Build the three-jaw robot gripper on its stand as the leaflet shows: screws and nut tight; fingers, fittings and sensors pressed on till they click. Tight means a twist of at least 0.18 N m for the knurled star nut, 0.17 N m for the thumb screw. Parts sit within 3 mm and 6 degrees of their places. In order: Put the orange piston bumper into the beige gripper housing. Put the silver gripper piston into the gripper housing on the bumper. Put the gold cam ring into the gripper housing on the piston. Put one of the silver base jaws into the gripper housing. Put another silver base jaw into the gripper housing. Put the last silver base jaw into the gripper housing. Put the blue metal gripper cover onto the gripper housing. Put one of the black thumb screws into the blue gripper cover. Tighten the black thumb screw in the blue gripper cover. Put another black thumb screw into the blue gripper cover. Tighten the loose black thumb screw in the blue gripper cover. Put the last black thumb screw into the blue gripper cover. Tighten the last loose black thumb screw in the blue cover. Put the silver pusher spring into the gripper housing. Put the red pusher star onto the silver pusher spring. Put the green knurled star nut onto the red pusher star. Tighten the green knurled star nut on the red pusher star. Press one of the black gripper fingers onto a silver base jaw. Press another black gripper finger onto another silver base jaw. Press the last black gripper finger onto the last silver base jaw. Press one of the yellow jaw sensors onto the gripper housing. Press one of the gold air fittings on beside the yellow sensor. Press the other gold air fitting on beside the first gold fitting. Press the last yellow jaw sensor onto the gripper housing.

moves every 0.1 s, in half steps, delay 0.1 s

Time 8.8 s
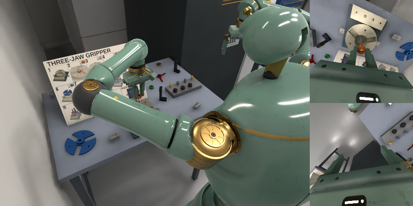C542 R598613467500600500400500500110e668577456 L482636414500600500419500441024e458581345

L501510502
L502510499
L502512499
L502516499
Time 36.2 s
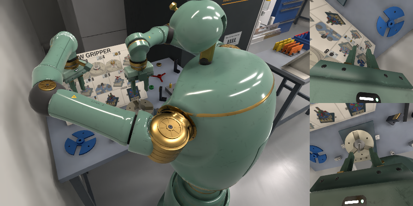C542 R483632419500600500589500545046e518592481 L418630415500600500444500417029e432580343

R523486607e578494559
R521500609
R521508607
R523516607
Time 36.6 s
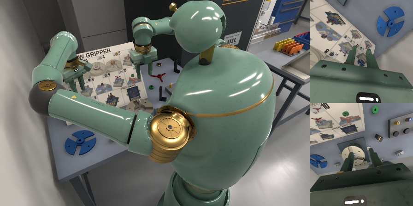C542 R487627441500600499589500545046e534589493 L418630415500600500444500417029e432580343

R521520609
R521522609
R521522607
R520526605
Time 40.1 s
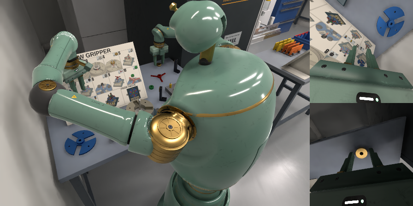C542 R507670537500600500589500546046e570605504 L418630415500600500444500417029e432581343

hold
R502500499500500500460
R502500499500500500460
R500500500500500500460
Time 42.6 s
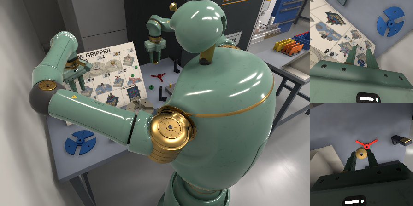C542 R499645501500600501589500546032e571597504 L418630415500600500444500417029e432581343

R481470397
R481470397
R481470397
R481472397
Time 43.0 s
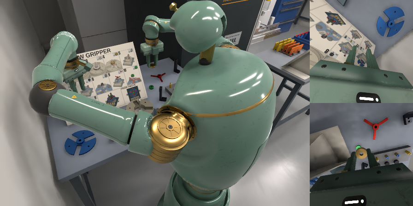C542 R495639480500600500589500545032e562595504 L418630415500600500444500417029e432581343

R481472397
R481474397
R481476397500500500500
R481478397
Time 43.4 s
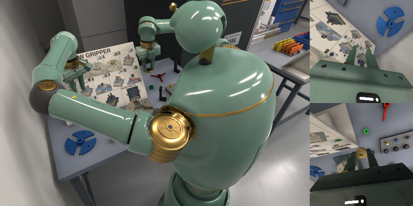C542 R490633458500600500589500545032e547592500 L418630415500600500444500417029e432581343

R481478397
R480482395
R478490395
R479500397
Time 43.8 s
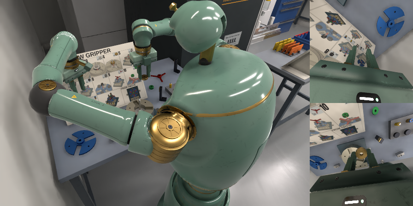C542 R486629436500600500589500545032e529590491 L418630415500600500444500417029e432581343

R483516409
R485532422
R492542452
R497540480
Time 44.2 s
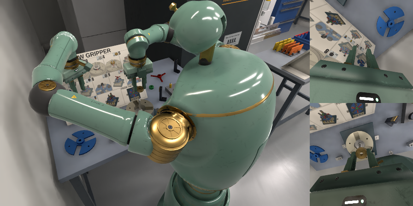C542 R482632416500600500589500545032e515592478 L418630415500600500444500417029e432581343

R501524497
hold
R500500500
hold
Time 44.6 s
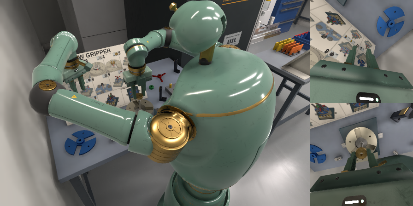C542 R481637414500600500589500545032e514596477 L418630415500600500444500417029e432581343

hold
R502502499
R502506499
R499510498
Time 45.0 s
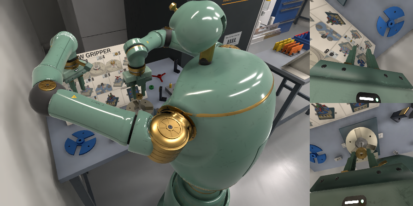C542 R481638413500600500589500545032e514597477 L418630415500600500444500417029e432581343

R500510500
R502512499
R502516499
R502524499
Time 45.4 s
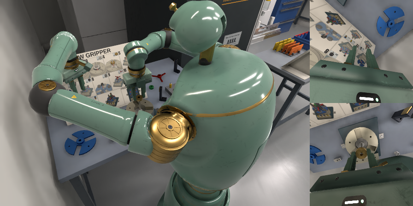C542 R481640413500600500589500545032e514598477 L418630415500600500444500417029e432581343

R500534500
R502542499
R501542497
R501536497
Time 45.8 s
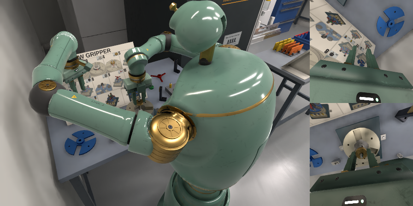C542 R481647413500600500589500545032e514603477 L418630415500600500444500417029e432581343

R502526499
R502520499
R499512498
hold
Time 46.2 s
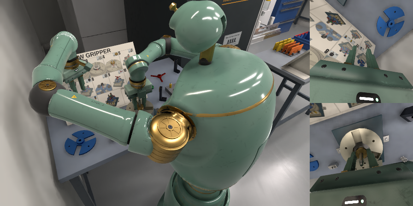C542 R481654413500600500589500545032e515607477 L418630415500600500444500417029e432581343

R501500497
hold
hold
R500500500500500500515
R500500500500500500511
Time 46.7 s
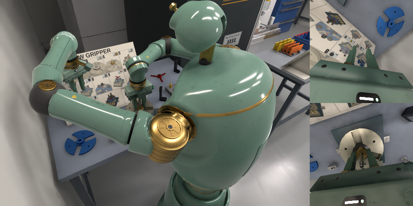C542 R481655413500600500589500545032e515607477 L418630415500600500444500417029e432581343

hold
R502498499
hold
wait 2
R502476499
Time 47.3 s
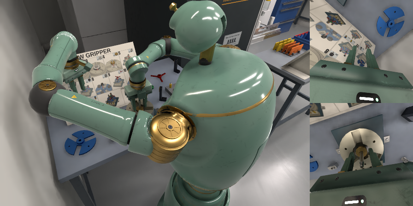C542 R481655413500600500589500545043e515607477 L418630415500600500444500417029e432581343

R502450499
R506428500
R513418502 L506496498
R533426510 L522486496500504500500
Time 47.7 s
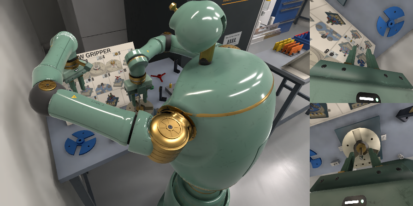C542 R482646413500600500589500545043e514601477 L418630415500600500444500417029e432581343

R555442517 L543476496500506500500
R566464519 L566464494500510500500
R566484519 L578458492500514500500
R557496516 L581456489500518500500
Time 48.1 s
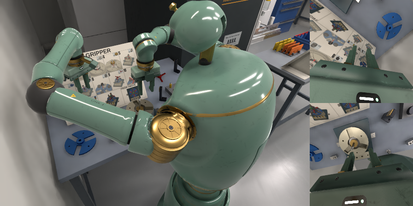C542 R491633416499600500589501545043e518594482 L426626414500600500441500420029e433577341

R540500511 L581456489499518498500
R521500505 L575460491499514498500
L566464494499512498500
L551472495499510498500
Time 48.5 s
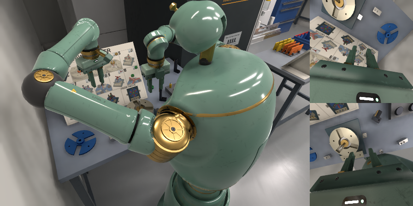C542 R500632419499600500589501545043e522595485 L443617412499600500431500427029e435569339

L537480496
L520488497500502500500
L508496499
hold
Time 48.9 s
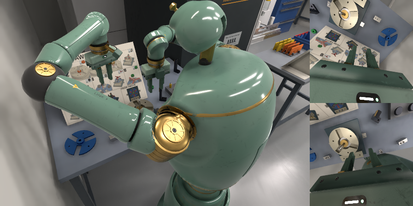C542 R500632419500600500589500545043e522595485 L451613411499600500428500431029e437565340

hold
R502498499
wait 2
R502498499
hold
R502500499
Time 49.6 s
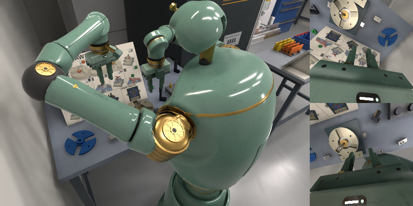C542 R500632419500600500589500545043e522595485 L451613411500600500428500431029e437565340

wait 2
B500501497
B501503488
B502505476
B503508463
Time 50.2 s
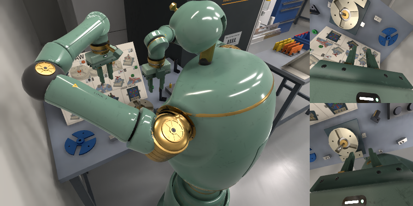C542 R501632419500600500590500544043e524595486 L452613412500600500427500432029e436565341

B504511450
B505513440
B506515433
B506516427
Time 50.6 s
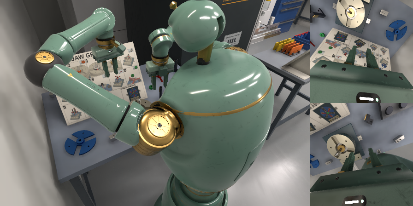C542 R505632424500600500595500531043e537595487 L455613424500600500418500443029e430565356

B506516423
B507516422
B507516424
B506516429
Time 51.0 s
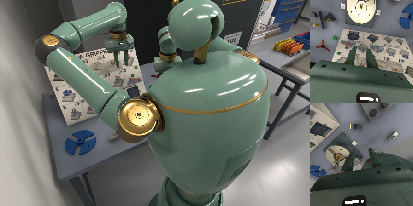C542 R514632430500600500600500509043e559595484 L465613441500600500407500462029e426565380

B505515434
R501498497 B504512443
B504510454
B503508466
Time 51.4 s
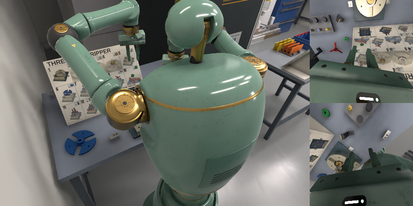C542 R522632434500600500599500490043e577595478 L476613454500600500402500481029e426565402

B502505478
B501502490
L501498497 B499502491
B498504481
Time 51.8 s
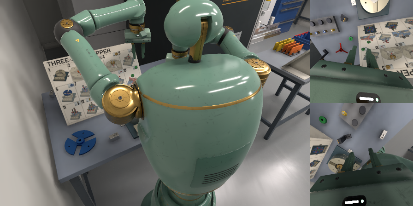C542 R525632435500600500598500483043e583595475 L481613458500600500401500488029e427565410

B498507468
B497510456
B497513445
B496515436
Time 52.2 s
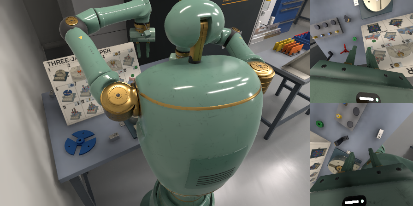C542 R530632434500600500597500474043e591595469 L488613461500600501400500497029e430565418

B496517429
B496518424
B496518423
B495518423
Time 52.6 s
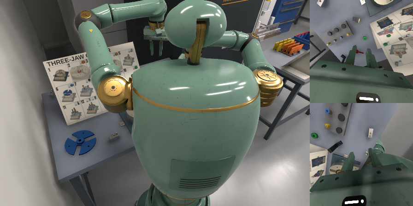C542 R540632431500600500589500455043e607595452 L504613465500600501402500517029e438565435

B495517426
B496516431
B497514440
B497512450
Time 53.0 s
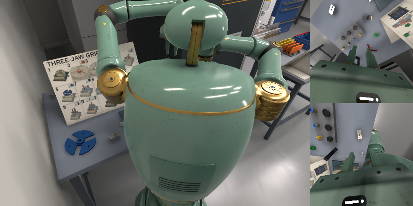C542 R550632424500600500577500436043e619595431 L523613466500600501408500538029e452565451

B497509460
B498506473
B499503487
hold
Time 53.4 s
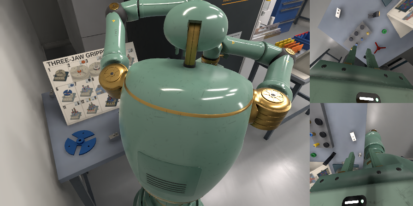C542 R554632420500600500569500428043e624595418 L533613465500600501413500549029e460565459

hold
hold
hold
R499494498 L499494498
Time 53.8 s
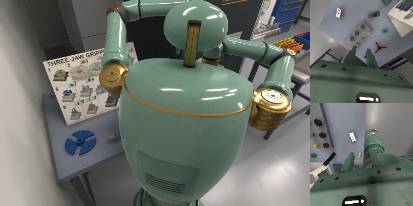C542 R554632420500600500568500427043e625595418 L533613465500600501413500550029e461565459

R499484498e502474493 L499482498e499474490
R499470498e503452484 L499468496e500452481
R499458496e503442480 L498456494502500499500e499442479
R499448496502500499500e501436478 L499448496e501442478
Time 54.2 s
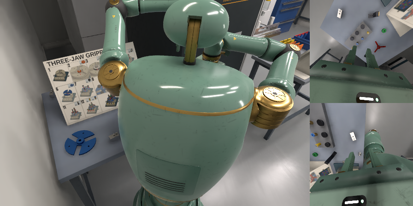C542 R554628420500600500568500427043e625589416 L533608465500600501413500550029e461560457

R499444498e501434478 L500444500e503442480
R500448500e502438480 L500448500e502446482
R499454498e502444482 L499454498e501450485
R499454498e500446483 L499454498e501452485
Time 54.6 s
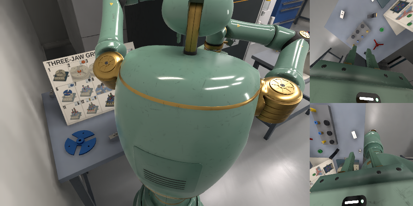C542 R554616420500600501569500427043e625576412 L533597464500600501413500550029e461547452

R500456500e501450485 L500458500e502456489
R500456500e501450485 L500458500e502456489
R500458500e501450485 L500458500e502456489
R499460498e499452485 L500458500e502458489
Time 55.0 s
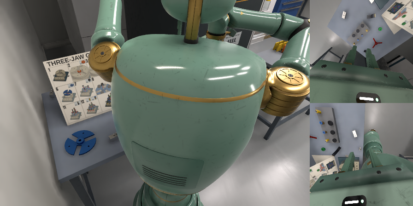C542 R554607420500600501569500427043e625564408 L533587465500600501413500550029e461537450

R499462498e500456487 L500462500e501462491
R500460500e500454487 L500460500e501460491
R500458500e500452487 L500460500e503458490
R500460500498500501500e500454487 L500462500e504460492
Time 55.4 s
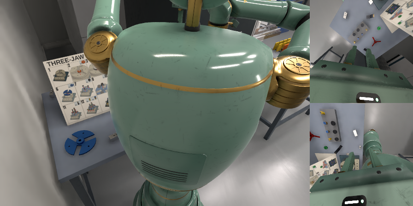C542 R554599420500600501569500427043e625554406 L533579465500600501413500550029e462529448

R500468500e500458489 L500470500e502464495
R500482500e501470491 L500480500500500500500e501474497
Re501484496 L498494501
hold
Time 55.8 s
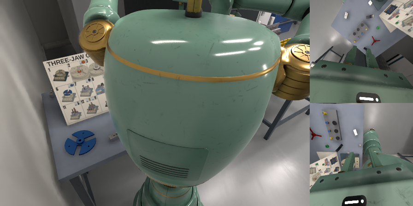C542 R554593420500600500569500427043e624546404 L533574465500600501413500550029e462521446

hold
hold
hold
L470504494498496501505
L435514489498492501500
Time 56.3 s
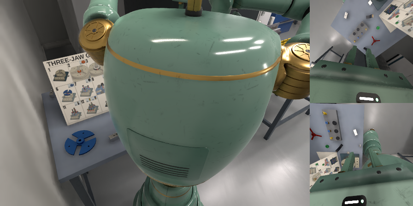C542 R554593420500600500569500427043e625545403 L533574465500600501413500550029e462521446

L402522486496486501500
L384524483494478502500
L379526481494474502500
L379528481494472502500
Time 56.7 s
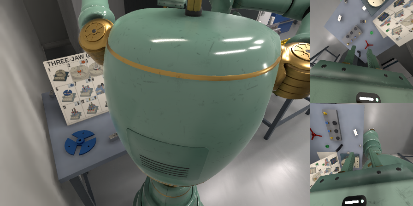C542 R554593420500600500569500427043e625545403 L514578463500600499409500540034e444522445

L377528482493472505500
L377526482493474505500
L377528482492474503500
L377528482492472503500
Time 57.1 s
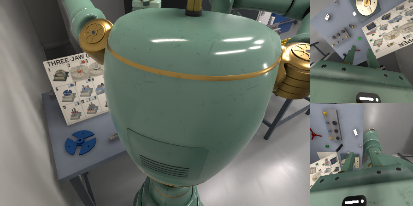C542 R554593420500600500569500427043e625545403 L488584460499600495402500521034e421528436

L378528484492472503500
L379526487492472503500
L380524502492472503500
L383522522492472501500
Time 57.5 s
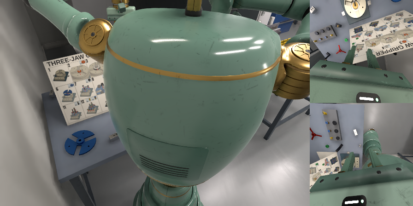C542 R554593420500600500569500427043e625545403 L462590457501599490400501501034e401541423

L392516549494472500500
L401510573494472502500
L412504588494474502500
L419502596494474502500
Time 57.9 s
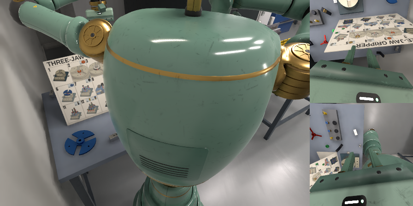C542 R554593420500600500569500427043e625545403 L440594466505599485402502480034e395549416

L417504595497478503500
L412510588499484503500
L405526561
L397544528
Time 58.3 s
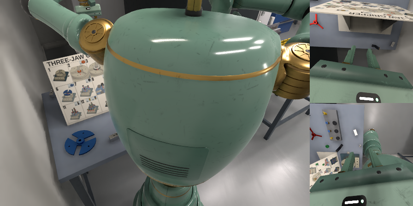C542 R554593420500600500569500427043e624545403 L422595486508598482406501465034e402545425

L397560491
L403568464
L409574451
L417568451
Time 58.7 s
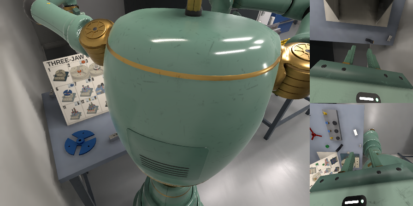C542 R554593420500600500569500427043e625545403 L401607486508598482407501464034e400551423

L449542469
L481514490
hold
L502498499
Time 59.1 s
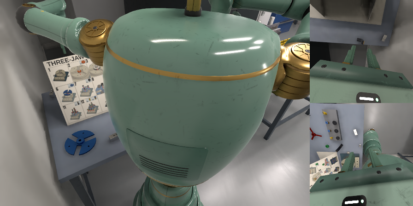C542 R554593420500600500569500427043e625545403 L390617480507598483406501465034e396556418

L497500497
L478516485500502500500
L458534472500504500500
L440550462500508500500
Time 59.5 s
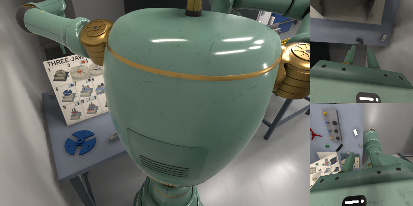C542 R554593420500600500569500427043e625545403 L388618479507598483406500465034e395556417

L429558455500510500500
L423560451500510500500
L426560452500512500500
L428562451501510502500
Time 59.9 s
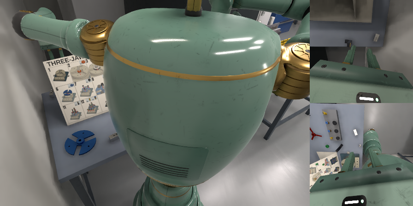C542 R554593420500600500569500427043e625545403 L374630470506598482404501471034e393560413

L434566451501508502500
L452570453
L473570461e502524499
L492558471
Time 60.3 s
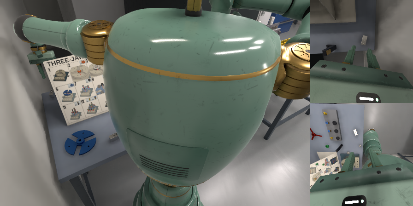C542 R554593420500600500569500427043e625545403 L361645460505598481403500477034e394563413

L502542480
L505522490
hold
hold
